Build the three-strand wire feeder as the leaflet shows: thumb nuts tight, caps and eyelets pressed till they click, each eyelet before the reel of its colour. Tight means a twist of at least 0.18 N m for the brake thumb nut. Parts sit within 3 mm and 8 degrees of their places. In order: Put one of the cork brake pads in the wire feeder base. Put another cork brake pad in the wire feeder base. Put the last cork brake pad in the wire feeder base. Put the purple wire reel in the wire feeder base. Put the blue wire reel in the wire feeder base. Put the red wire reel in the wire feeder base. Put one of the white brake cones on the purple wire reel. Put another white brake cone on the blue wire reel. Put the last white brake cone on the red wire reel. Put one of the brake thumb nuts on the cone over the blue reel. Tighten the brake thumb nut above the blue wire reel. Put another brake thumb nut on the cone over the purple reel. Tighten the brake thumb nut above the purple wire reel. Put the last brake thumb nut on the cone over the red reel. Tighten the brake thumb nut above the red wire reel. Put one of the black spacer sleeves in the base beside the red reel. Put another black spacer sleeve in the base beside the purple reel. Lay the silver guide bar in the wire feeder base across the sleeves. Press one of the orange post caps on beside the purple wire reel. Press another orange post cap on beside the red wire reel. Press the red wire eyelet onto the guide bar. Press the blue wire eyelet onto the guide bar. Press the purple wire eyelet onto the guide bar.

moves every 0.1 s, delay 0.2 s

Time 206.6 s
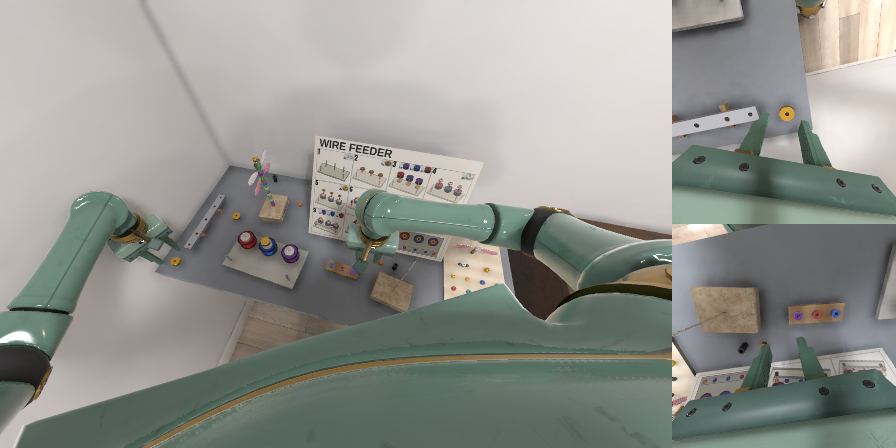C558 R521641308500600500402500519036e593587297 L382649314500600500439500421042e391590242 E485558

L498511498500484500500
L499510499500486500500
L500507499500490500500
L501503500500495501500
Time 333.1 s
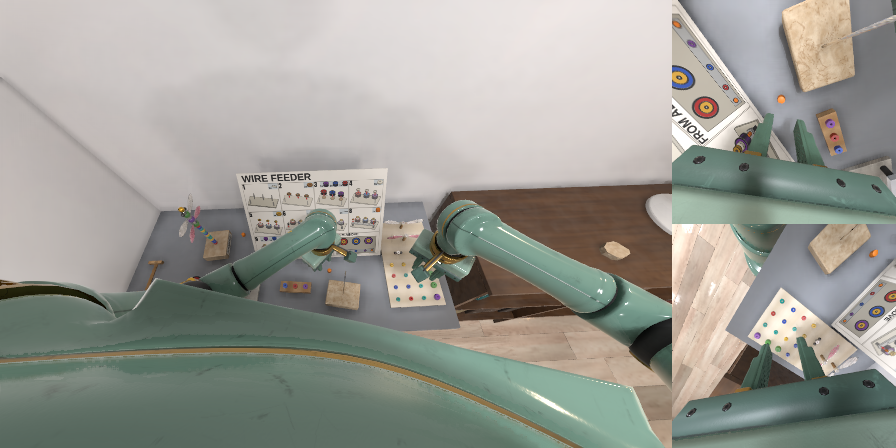C559 R555636295501600500421500561036e613584252 L493669312500600499435499424030e434610270 E512559

L499508499
hold
hold
hold
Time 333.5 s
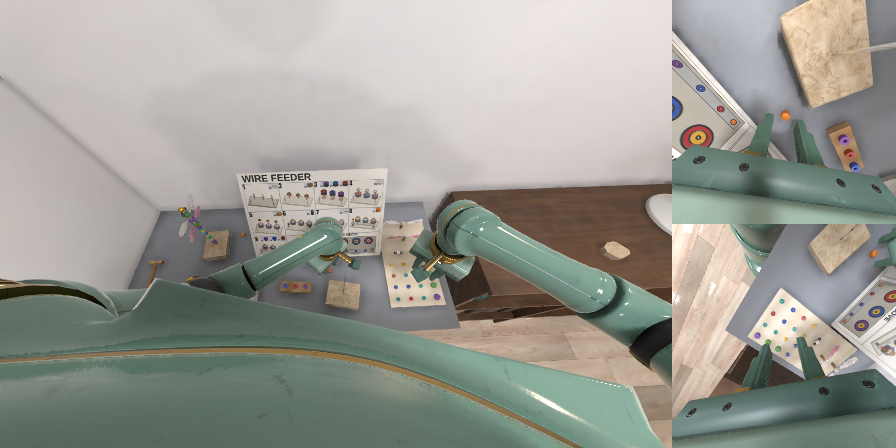C559 R555636295501600500421500561036e613584252 L496676312500600500431500428030e437610271 E512559

L501505498
L502509497
L501509497
L500507498
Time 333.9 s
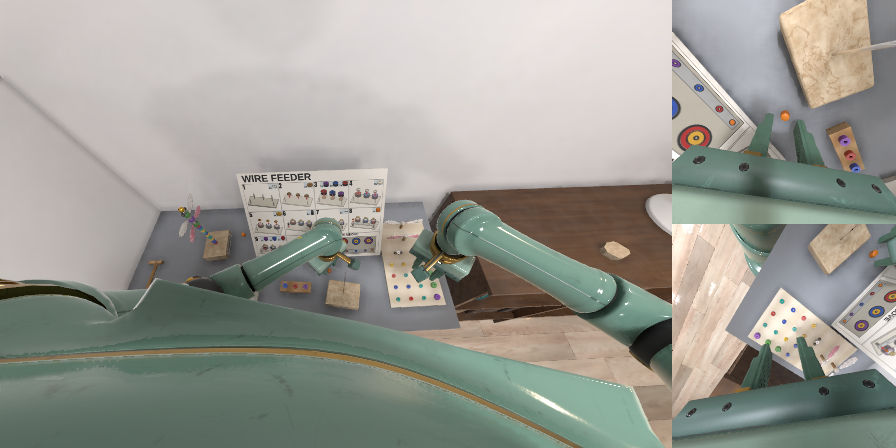C559 R555636295501600500421500561036e613584252 L496677311500600500431500428030e437610271 E512559

L500505499
hold
hold
L501500499500500500470
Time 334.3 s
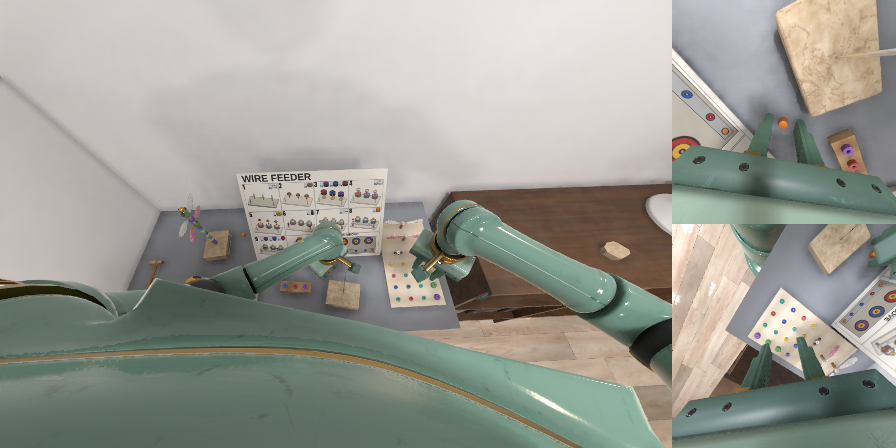C559 R555636295501600500421500561036e613584252 L496680311500600500431500428030e437611270 E512559

hold
L500500500
hold
L500498500
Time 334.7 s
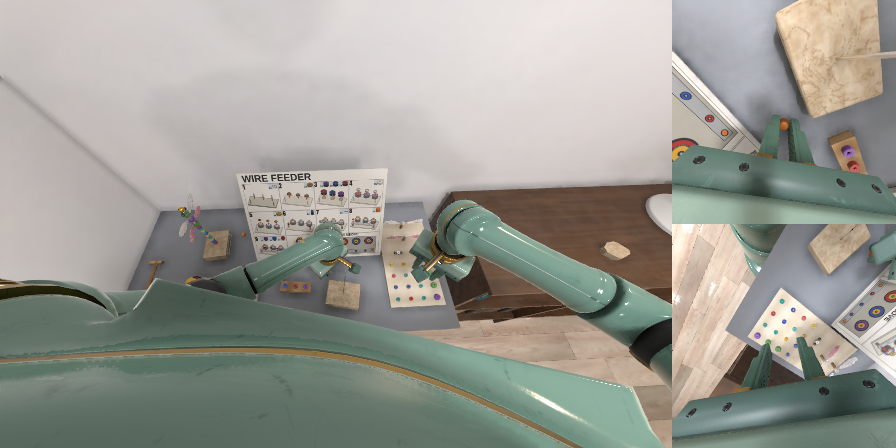C559 R555636295501600500421500561036e613584252 L496680311500600500431500428013e437611270 E512559

L500492500
L499484500
L497473501
L494467502
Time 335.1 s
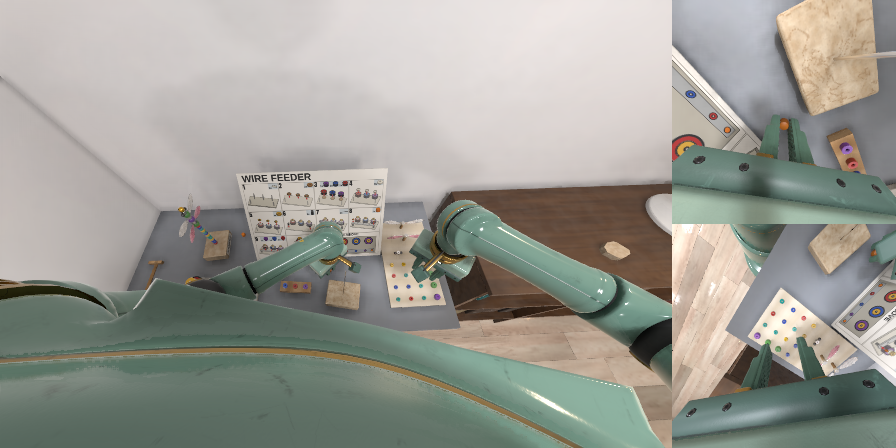C559 R555636295501600500421500561036e613584252 L496678311501600500431500428013e437611270 E512559

L488471506501500501500e489498503
L482480510
L473492514500501501500
L464502515500501501500
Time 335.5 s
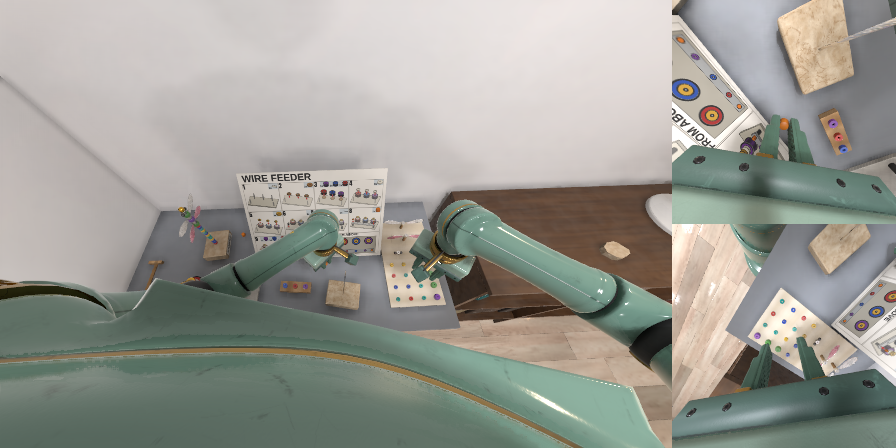C559 R555636295500600500421500561036e613584252 L492665313500600501431501428013e434610270 E512559

L458506508501500501500
L457506496
L460503483
L466501473499500500500
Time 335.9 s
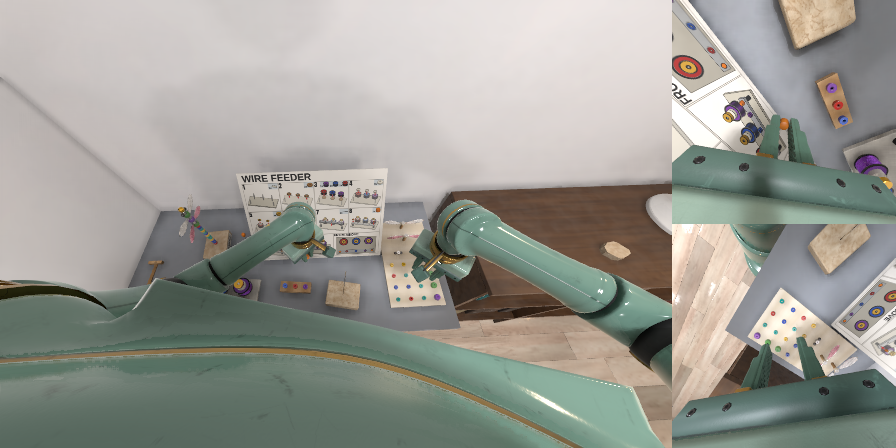C559 R555636295500600500421500561036e613584252 L477666317499600502431501428013e423608270 E512559

L475500469
L483499470499500499500
L490499477499500499500
L495499486
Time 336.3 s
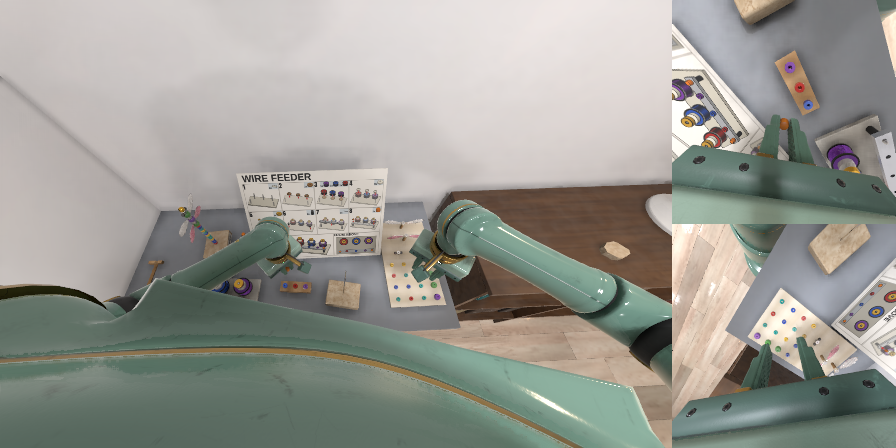C559 R555636295500600500421500561036e613584252 L464666306500600501430501428013e408605261 E512559

L498499493499500500500
hold
hold
hold
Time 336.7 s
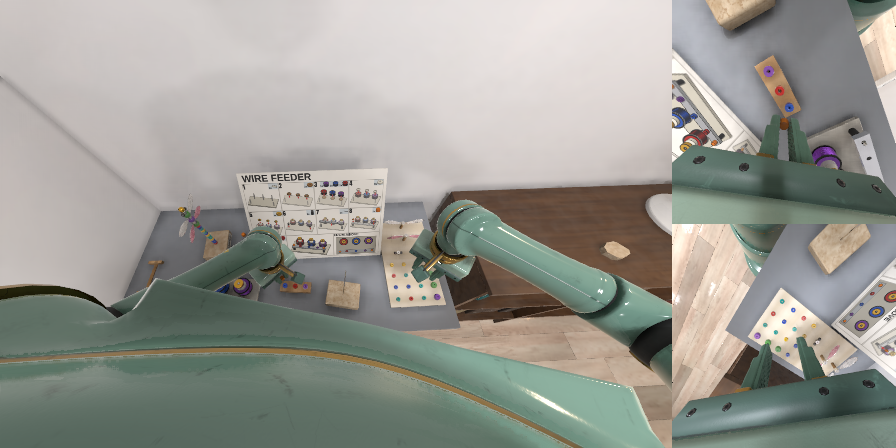C559 R555636295501600500421500561036e613584252 L461666300501600500430500428013e403604256 E512559

B498497500
B494490501
B488482502
B484477503
B484476504
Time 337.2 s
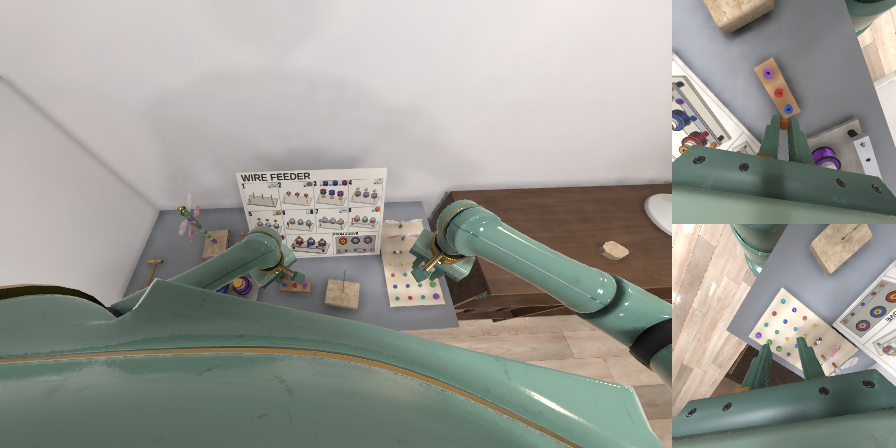C559 R555636295501600500421501561036e614584251 L462666300501600500430500428013e404604256 E512559

B487480504
B492487502
hold
hold
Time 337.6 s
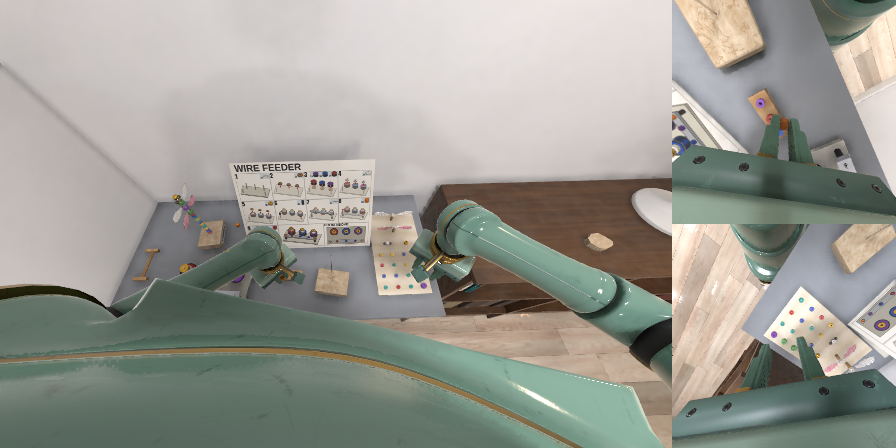C559 R554636295500600500421500561036e613584253 L461666300500600500430500428013e403604257 E512559

hold
hold
hold
L493496498
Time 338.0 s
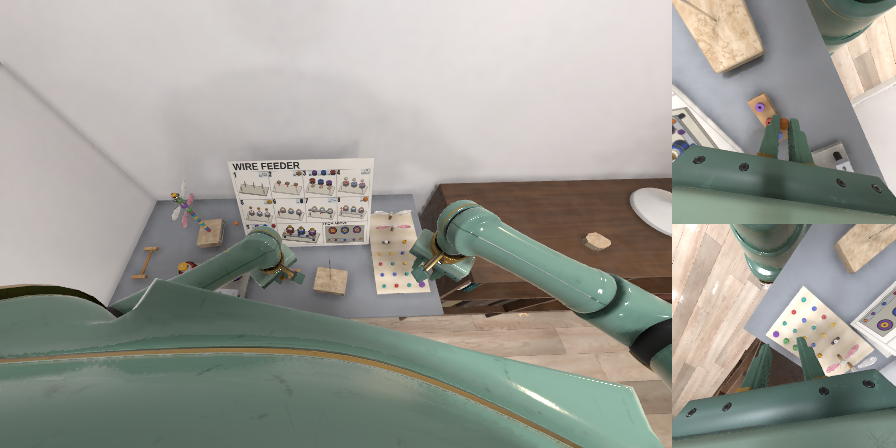C559 R555636295501600500421500561036e614584252 L461666300501600500430500428013e404604256 E512559

L484493496
L470494490
L457498486
L449499485
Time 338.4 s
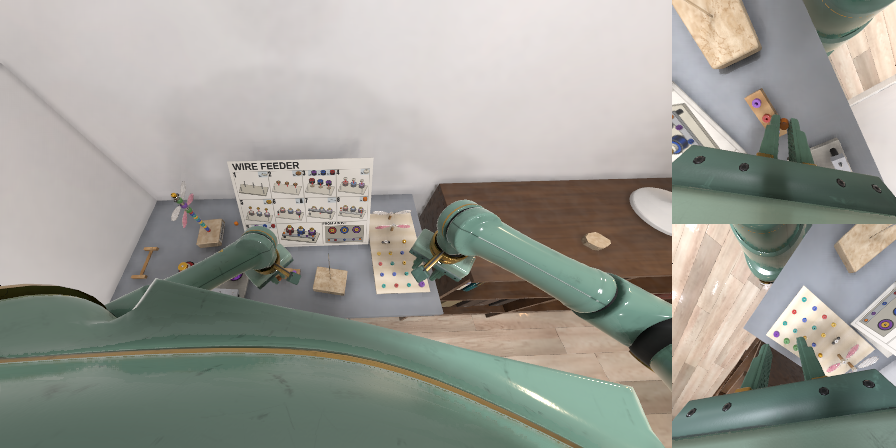C559 R555636295500600500421500561036e613584252 L458665299501600500430500428013e400602255 E512559

L448499485
L453500486
L462501488
L475503492
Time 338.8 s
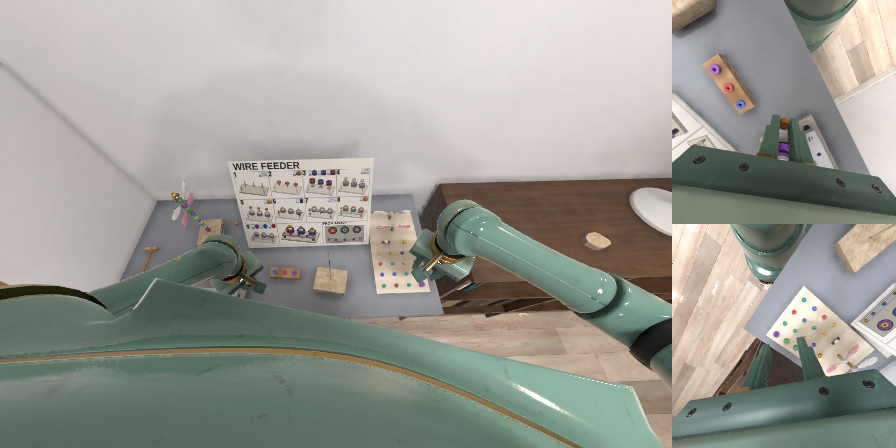C559 R555636295500600500421500561036e613584252 L440664294501600500430501428013e383588250 E512559

L486505496
L494504499
hold
L500500500
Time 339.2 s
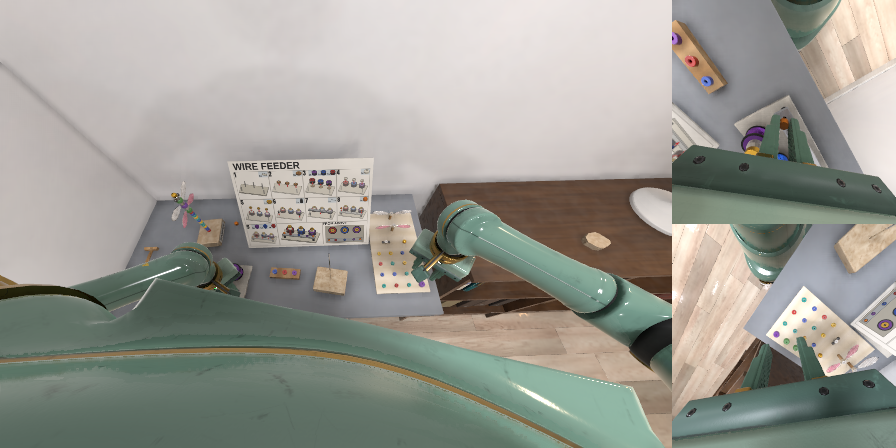C559 R555636295501600500421500561036e613584252 L426665290501600500430501428013e376578247 E512559

hold
L500500500500501500500
L501501500
L501502500
L501502501
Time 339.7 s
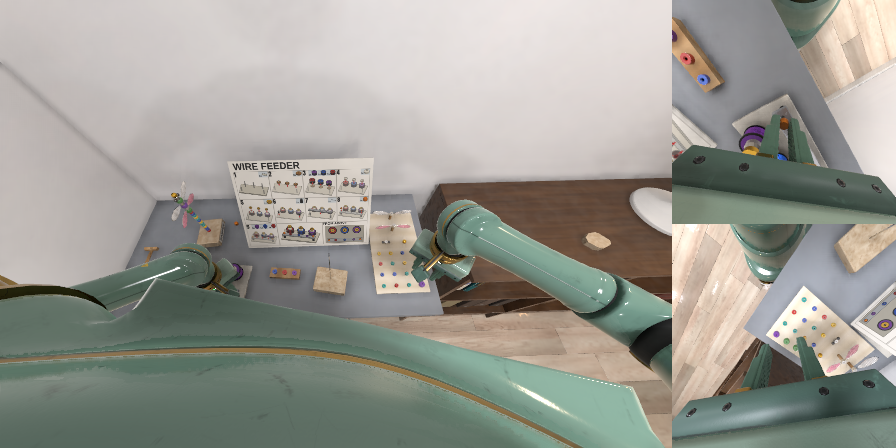C559 R555636295501600500421500561036e613584252 L425666290501600500430500429013e376578247 E512559

L501502501
L501502500
hold
L500501500
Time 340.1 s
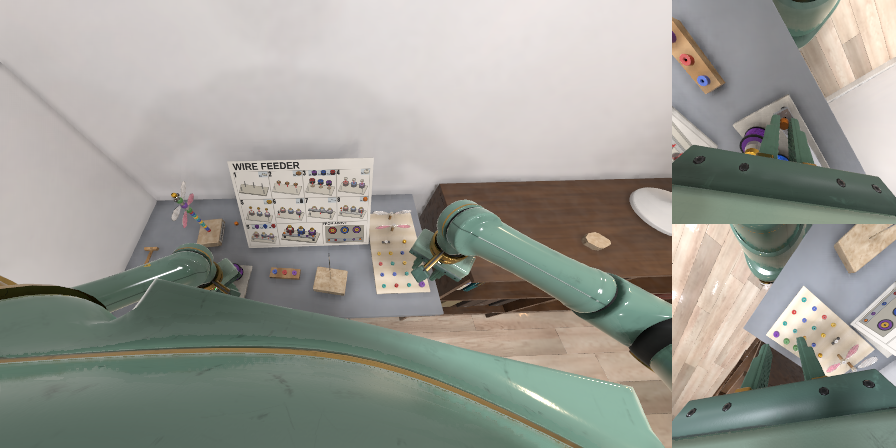C559 R555636295501600500421500561036e613584252 L426667290501600500430500429013e376579247 E512559

hold
hold
hold
L500501499
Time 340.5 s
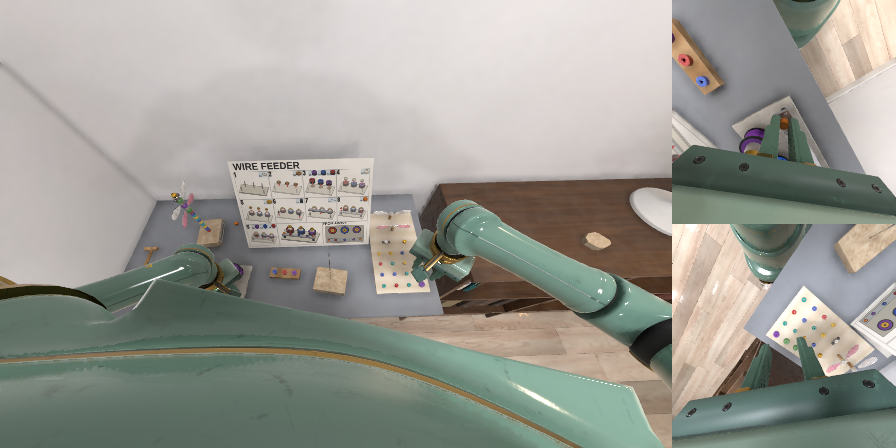C559 R555636295501600500421500561036e613584252 L426667290501600500430500429013e377580247 E512559

L500503499
L500504499
L500504500
L500505500
L500505500
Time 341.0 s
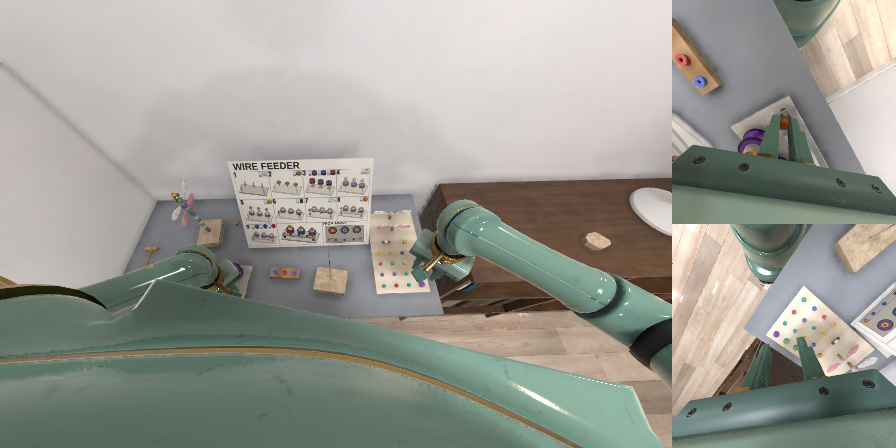C559 R555636295501600500421500561036e613584252 L426668290500600500430500429013e377580247 E512559

hold
L501505500
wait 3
L501503499
L500502499500500500514
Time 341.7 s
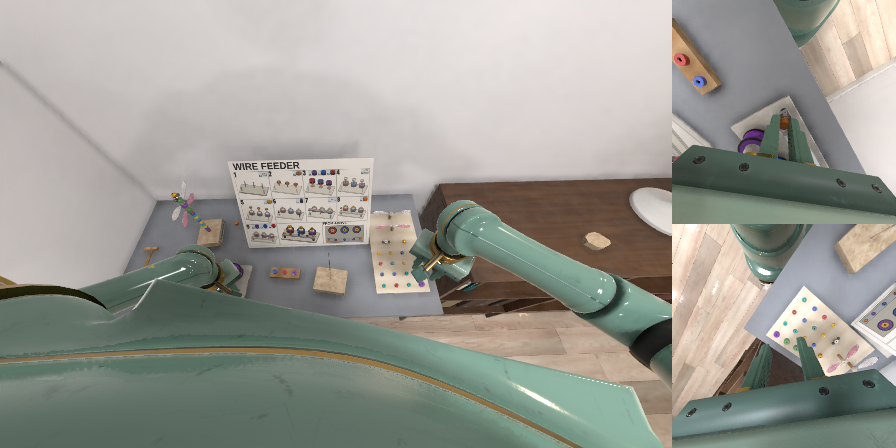C559 R555636295501600500421500561036e613584252 L425668290500600500430500429013e377581247 E512559

L500502499500500500511
hold
L501499500
L500498500
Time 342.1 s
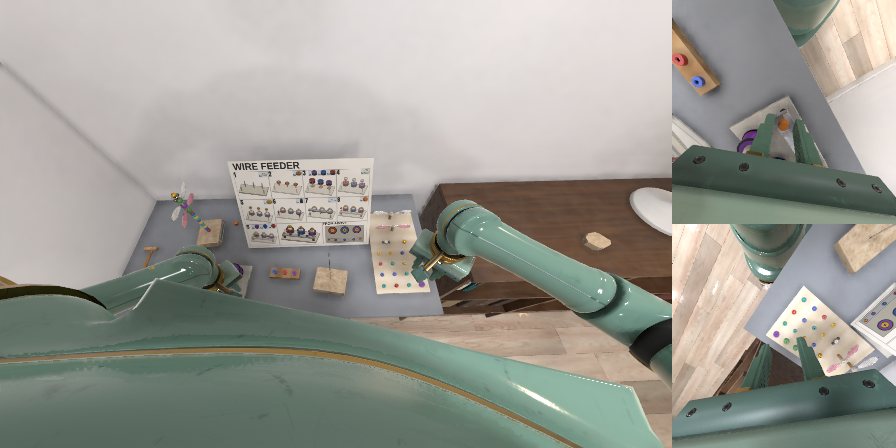C559 R555636295501600500421500561036e613584252 L425669290500600500430500429024e377581247 E512559

L500492500
L500484501500499500500
L499478504500495500500
L498475509500490500506
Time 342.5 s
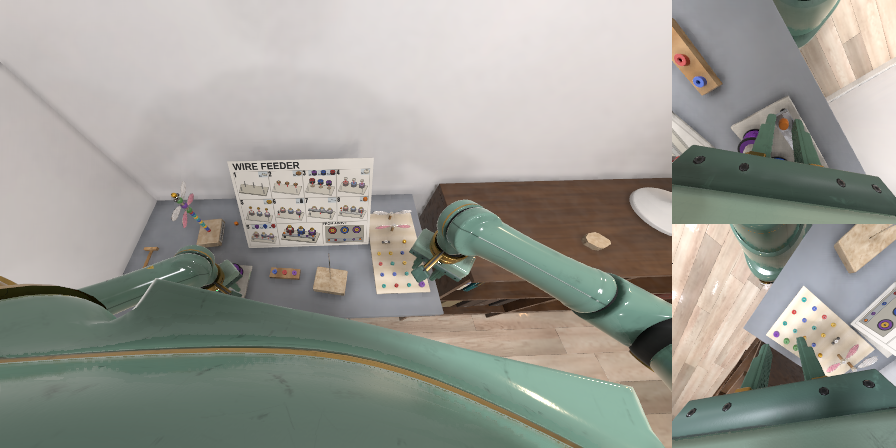C559 R555636295501600500421500561036e613584252 L426667290500600500430500429024e377580247 E512559

L495475520500486500500
L493478531500484500500
L491482539499483500500
L489484543500482500500
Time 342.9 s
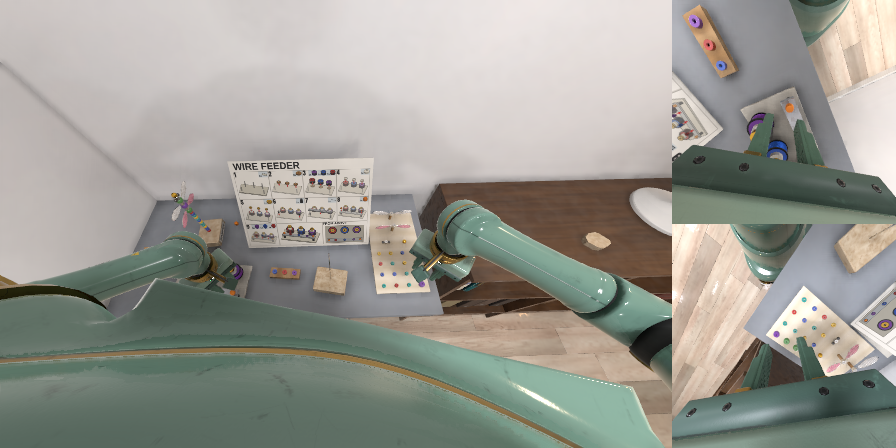C559 R555636295501600500421500561036e613584252 L424657295500600501440501420030e374575251 E512559

L489485544500482500500
L489485544500483500500
L489485545500483500500
L489485545501482500500
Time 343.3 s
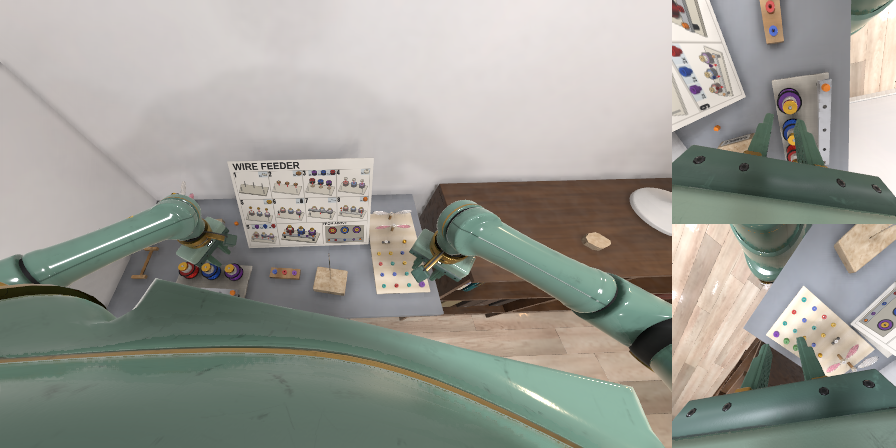C559 R555636295501600500421500561036e613584252 L420650313500600500463500407030e375576259 E512559

L489485544501482500500
L490484544501483500500
L490485543500483500500
L489486543500482500500e519506528
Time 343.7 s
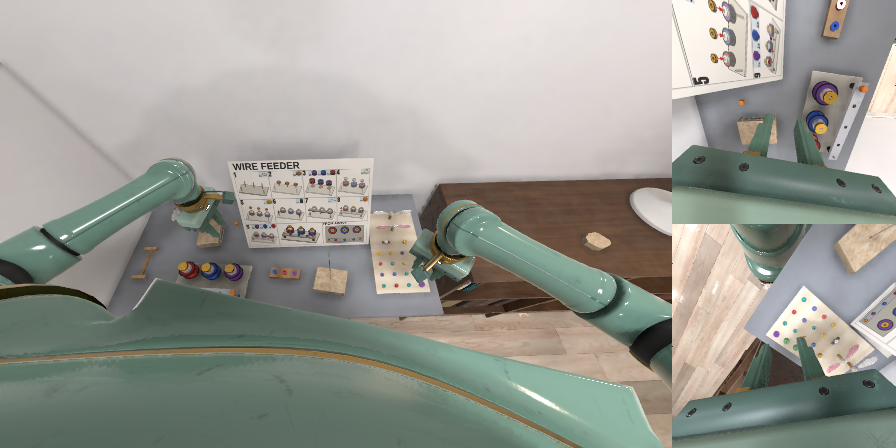C559 R555636295501600500421500561036e613584252 L415643333501600500490500401030e380578270 E512559

L488486543501482501500
L488485542501483501500
L490488538501485501500
L493492531501487501500
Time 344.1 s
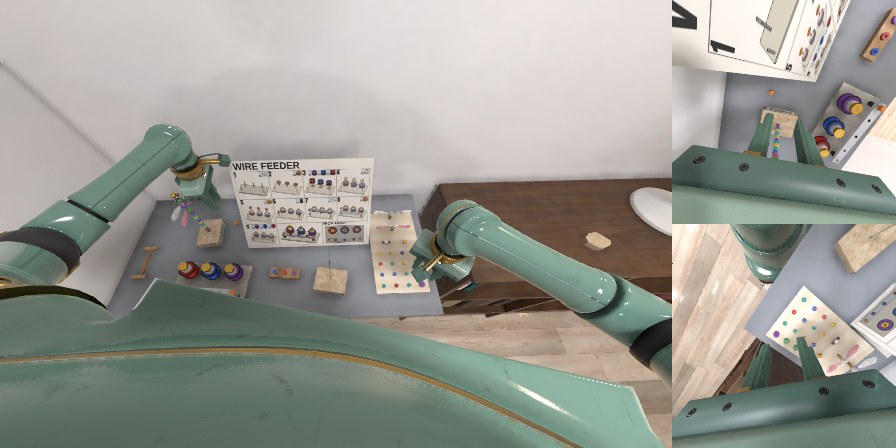C559 R555636295501600500421500561036e613584252 L410637352501600500516500401030e388580283 E512559

L495498521501490501500
L497501512501493501500
L499502505501496500500
hold
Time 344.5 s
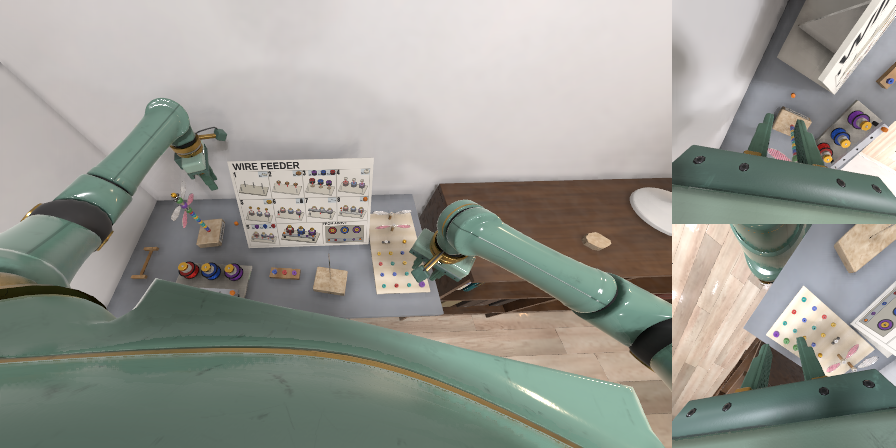C559 R555636295501600500421500561036e613584252 L407634366501600500536500407030e396578294 E512559

hold
hold
L499509500
L499520500
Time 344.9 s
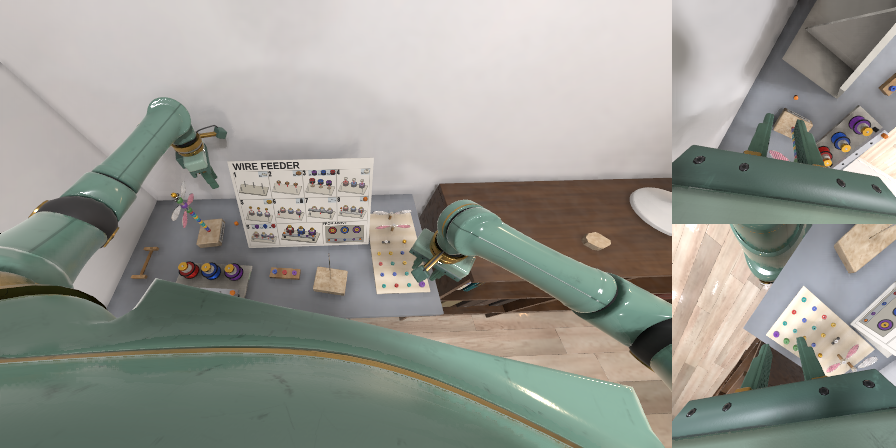C559 R555636295501600500421500561036e613584252 L407634367501600501539500408030e397578295 E512559

L500527500500500501500
L500531500
L501533500
L501534498
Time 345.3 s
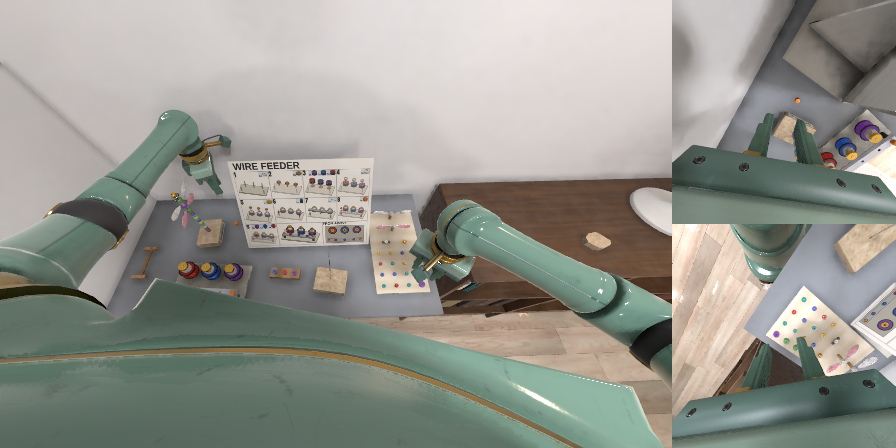C559 R555636295501600500421500561036e613584252 L407643367500600500539500408030e400580295 E512559

L501533495
L501531492
L502530488
L502528485
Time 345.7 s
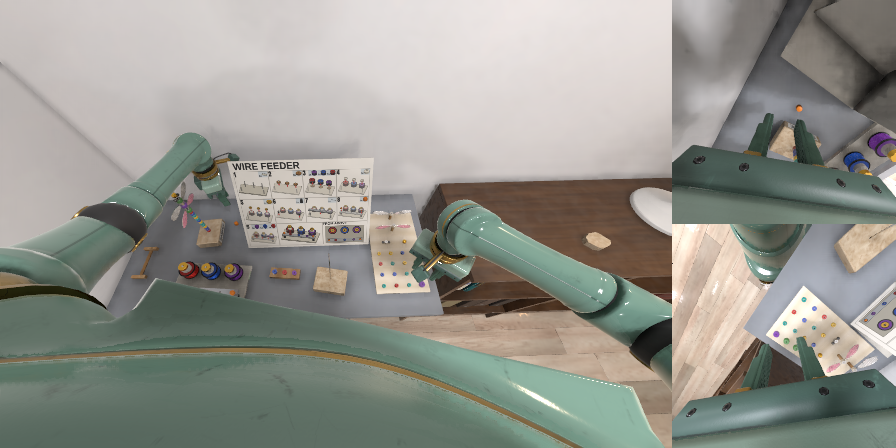C559 R555636295501600500421500561036e613584252 L407658366500600500539500408030e405584296 E512559

L502527484
L502526485
L502520488
L502513492
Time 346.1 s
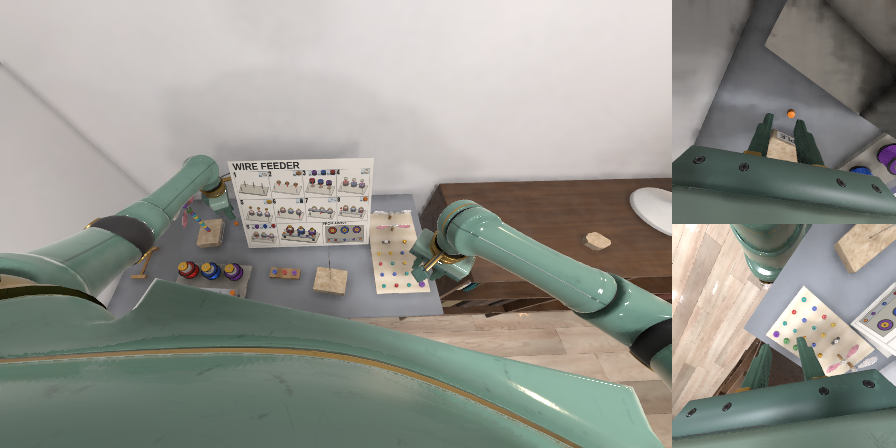C559 R555636295501600500421500561036e613584252 L408670360500600500539500408030e407589292 E512559

L501506496
hold
hold
L500505501
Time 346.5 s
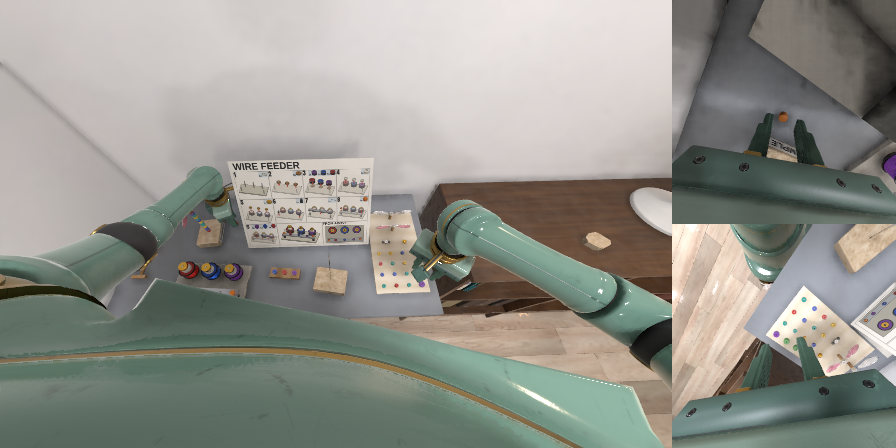C559 R555636295501600500421500561036e613584252 L409675357500600501539501408030e408591290 E512559

L500509501
L501509501
L500508500
L500505500
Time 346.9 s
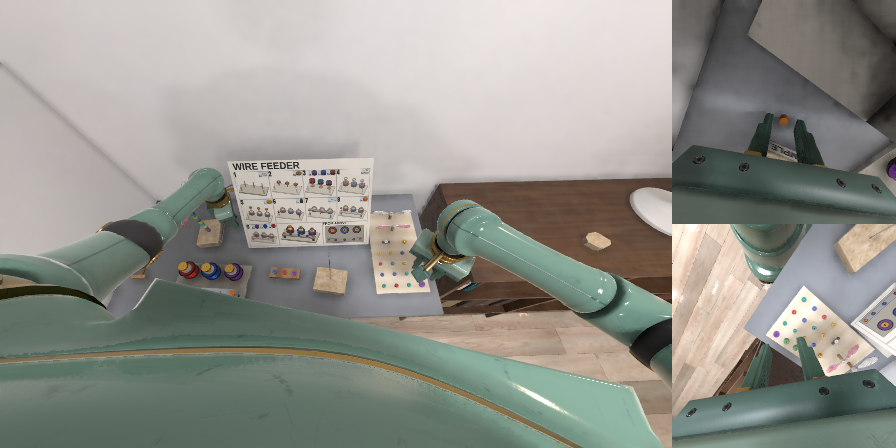C559 R555636295501600500421500561036e613584252 L409678357500600501539501408030e410591292 E512559

L500502501
hold
hold
hold
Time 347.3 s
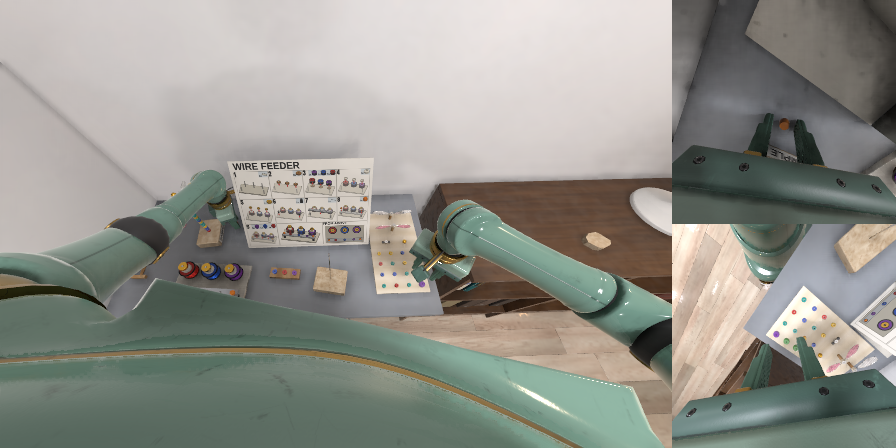C559 R555636295501600500421500561036e613584252 L409680358500600501539501408030e412591293 E512559

L500499499500500500470
hold
hold
L500500500
L500495500
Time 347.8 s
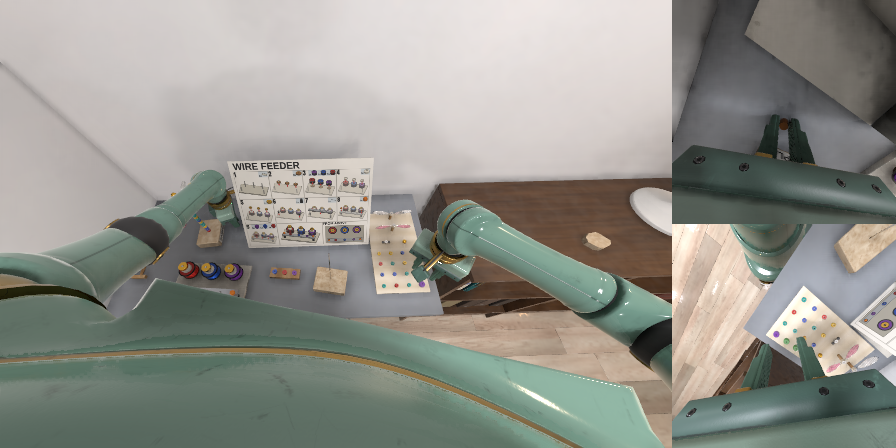C559 R555636295501600500421500561036e613584252 L409680358500600501539501408013e412591293 E512559

L500485501
L498476505
L497472510
L498471514
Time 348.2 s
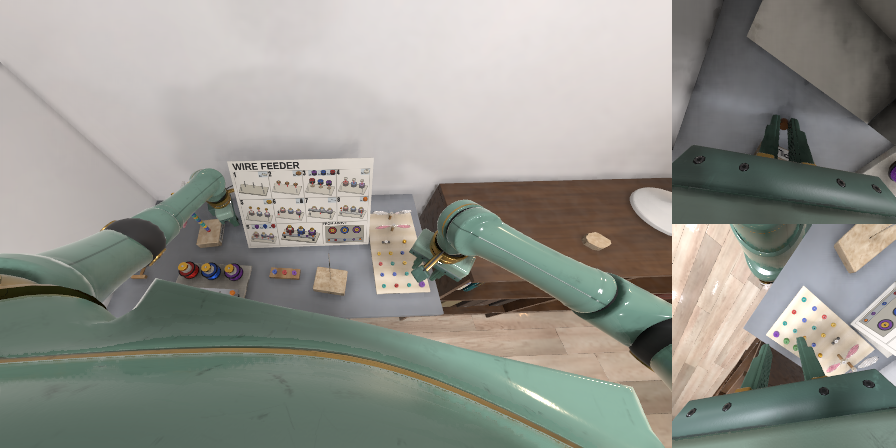C559 R555636295501600500421500561036e613584252 L409677358500600501539501408012e410591292 E512559

L498471516
L498477512
L499489505
L500497501
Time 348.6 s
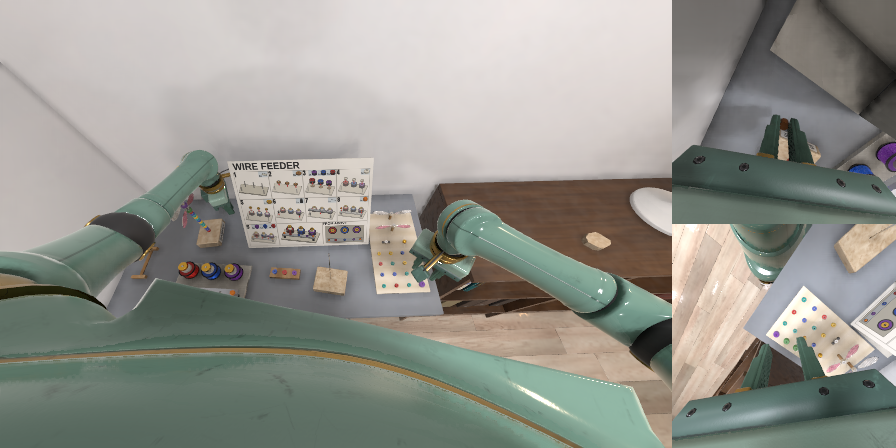C559 R555636295501600500421500561036e613584252 L408665364500600501539501408012e407587294 E512559

hold
hold
L499487503
L499473507
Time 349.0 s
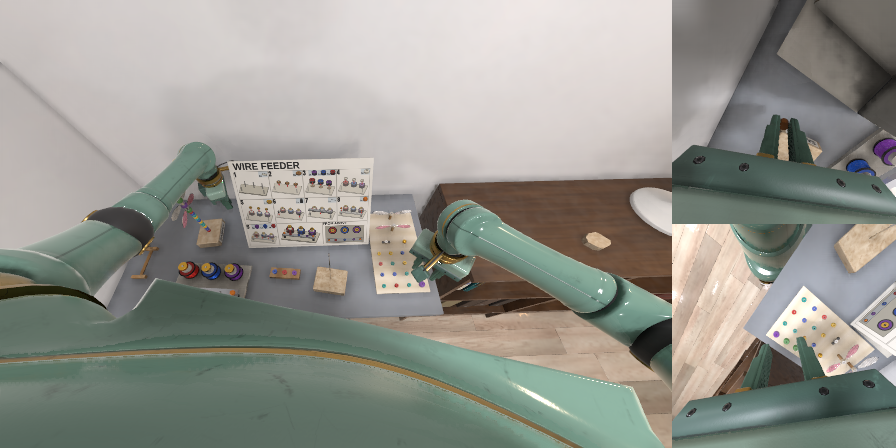C559 R555636295501600500421500561036e613584252 L407662365500600501539501408012e407586295 E512559

L499467506
L500467504
L500466501
L502466499
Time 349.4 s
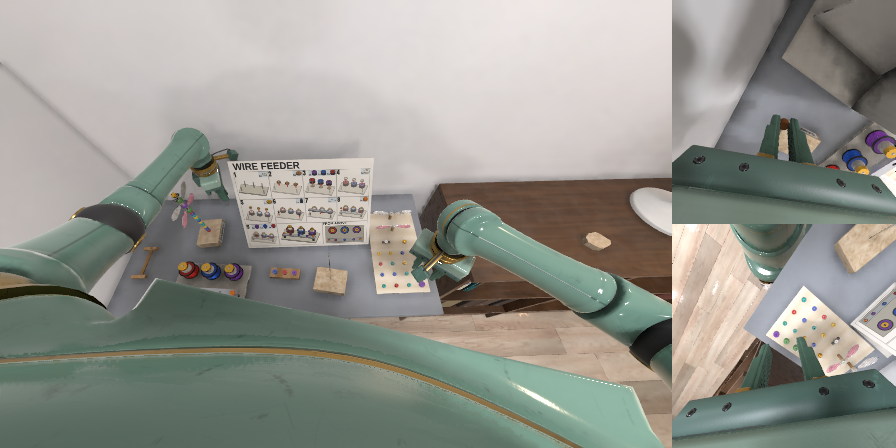C559 R555636295501600500421500561036e613584252 L407651367500600501539501408012e404584295 E512559

L501467498
L499466498
L494464496500501499500e483485498
L486463491499502499500
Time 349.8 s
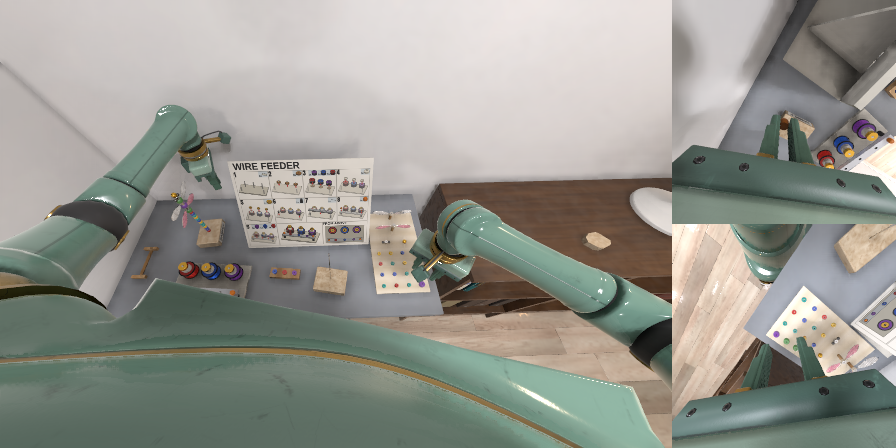C559 R555636295501600500421500561036e613584252 L407636367500600501539501408012e400581294 E512559

L476465484499503499500
L468469478499503500500
L462475471499503500500
L460480466499503499500
